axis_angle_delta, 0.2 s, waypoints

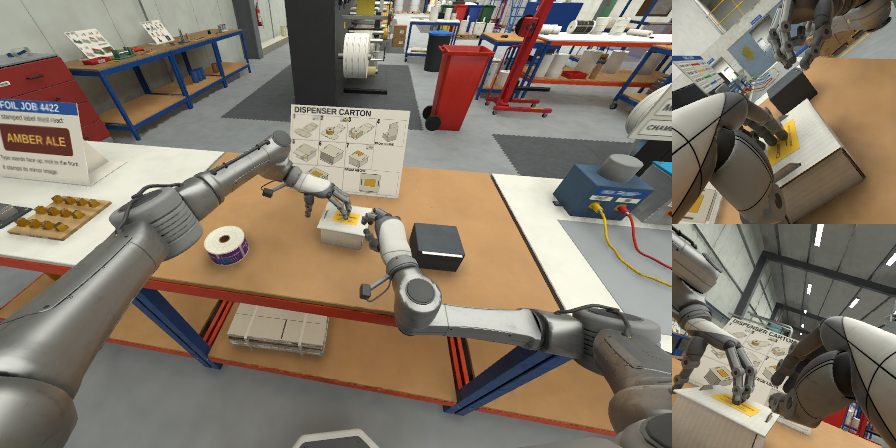R 577 -132 984, 79 21 -57, 60 -11 79, 8, tips 17 41 134, 25 65 135, 7 65 135, -11 47 61. L 703 -46 921, -9 -34 -94, 32 88 -35, 104, tips 6 31 123, 24 -100 136, 7 -102 135, -11 -102 132. Base. Camera 136 -10 1429, 72 -7 -69, -9 -100 0

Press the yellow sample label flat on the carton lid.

right position: 0.1 0.0 0.0; gripper: 0.8; thumb: 0.1 0.0 0.0; index: 0.0 0.0 0.0; middle: 0.0 0.0 0.1; ring: 0.0 0.0 0.0
left position: 0.4 1.1 -0.4; rotation: 0.98 -0.17 0.10 1.0; gripper: 10.0; thumb: 0.0 0.1 0.0; index: 0.1 0.6 0.0; middle: 0.0 1.0 0.0; ring: 0.0 0.0 0.0
base: 0.0 0.0 0.0
